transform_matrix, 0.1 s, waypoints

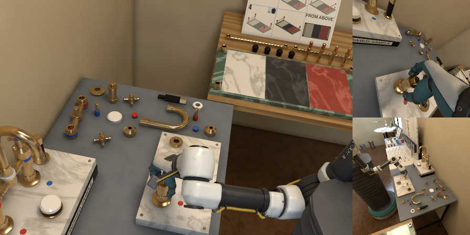R 415 -314 98, -1 1 -100, 46 -89 -1, 48, tips 15 15 124, 24 79 125, 6 78 125, -10 40 66, -21 39 59. Base. Camera 504 299 938, -12 -72 -69, -99 9 8
matrix: 0.890 0.457 -0.008 0.415 0.457 -0.890 0.007 -0.314 -0.004 -0.010 -1.000 0.098; gripper: 0.048; thumb: 0.015 0.015 0.124; index: 0.024 0.079 0.125; middle: 0.006 0.078 0.125; ring: -0.010 0.040 0.066; little: -0.021 0.039 0.059
base: 0.000 0.000 0.000

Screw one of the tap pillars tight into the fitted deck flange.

matrix: 0.720 0.694 -0.003 0.416 0.694 -0.720 0.005 -0.315 0.002 -0.006 -1.000 0.099; thumb: 0.015 0.014 0.124; middle: 0.006 0.079 0.125; little: -0.021 0.039 0.060
base: 0.000 0.001 0.001
